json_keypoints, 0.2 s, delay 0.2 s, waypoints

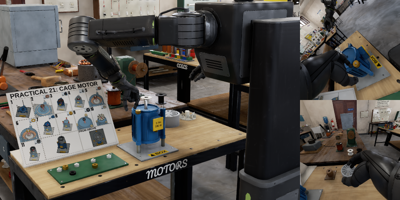R 525 -223 1023, 23 67 -71, 95 -32 0, 35, tips 13 15 104, 20 63 105, 5 63 105, -8 34 56, -18 33 50. L 469 155 965, 0 1 -100, -13 99 1, 19, tips 12 -16 105, 14 -58 105, 6 -36 62, -8 -34 55, -18 -33 50. Base. Camera -795 943 1412, 79 -55 -27, -57 -82 -1
{"right": {"points": [497.4, -302.7, 1107.4, 499.4, -213.8, 1022.4, 551.1, -231.5, 1022.6], "thumb": [12.5, 15.5, 104.1], "index": [19.5, 62.8, 105.1], "middle": [5.3, 62.6, 105.2], "ring": [-8.1, 33.6, 55.5], "little": [-17.9, 32.7, 50.2]}, "left": {"points": [469.0, 153.6, 1085.0, 466.6, 173.7, 965.1, 471.7, 135.5, 964.8], "thumb": [12.4, -15.7, 104.7], "index": [14.1, -57.5, 104.8], "middle": [5.5, -36.1, 62.2], "ring": [-8.2, -33.9, 55.1], "little": [-17.9, -33.0, 49.9]}, "base": [0.0, 0.0, 0.000]}

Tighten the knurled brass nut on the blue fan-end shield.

{"right": {"points": [498.2, -302.3, 1107.0, 500.1, -213.2, 1022.1, 552.0, -231.0, 1022.3], "thumb": [12.5, 15.7, 104.1], "index": [20.5, 62.8, 105.1], "middle": [5.2, 61.7, 105.5], "ring": [-8.1, 33.7, 55.5], "little": [-17.4, 32.7, 49.7]}, "left": {"points": [466.4, 149.0, 1086.1, 457.4, 167.5, 966.2, 476.0, 131.4, 966.1], "thumb": [12.5, -15.6, 104.7], "index": [13.0, -62.3, 105.3], "middle": [5.5, -36.0, 61.7], "little": [-17.7, -32.9, 49.6]}, "base": [0.1, -0.1, -0.001]}
